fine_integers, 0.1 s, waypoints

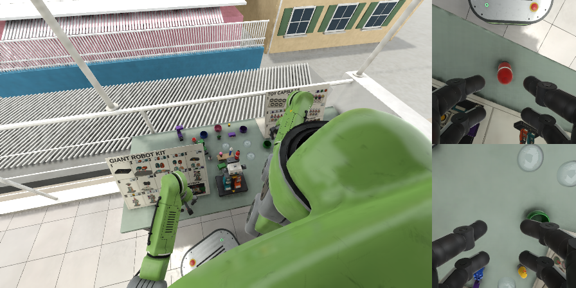R 322 -587 185, 0 0 -100, 99 -11 0, 32, tips 19 -24 146, 18 24 147, -18 23 146, -18 -24 147. L 340 -29 67, 0 0 -100, -2 100 0, 38, tips 19 27 147, 18 -27 147, -18 -27 147, -18 27 147. Base. Camera 92 -42 846, 48 -32 -82, -55 -84 0
32151,-58654,18505,-23347,-20940,13,3226,1852,-2395,14646,1842,2430,14665,-1842,2348,14633,-1842,-2399,14699,33986,-2895,6749,267,-31409,-52,3762,1884,2665,14691,1842,-2697,14682,-1842,-2686,14694,-1842,2663,14672,0,0,0

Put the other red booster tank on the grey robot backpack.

32185,-58580,18532,-23357,-20951,29,3271,1853,-2402,14644,1842,2489,14626,-1842,2325,14640,-1842,-2290,14623,33920,-2880,4295,257,-31517,-10,3785,1884,2684,14696,1842,-2725,14688,-1842,-2715,14700,-1842,2691,14679,30,-76,-2
